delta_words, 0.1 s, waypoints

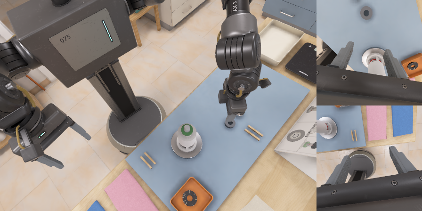R -271 438 116, 20 96 -17, -64 0 -77, 80. L 171 626 290, 0 100 0, -2 0 -100, 63. Base. Camera 840, -11 88 45, 99 12 0

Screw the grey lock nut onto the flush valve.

R away 1 open 1 L right 29 down 43 away 12 ccw 14 close 3 B500500500
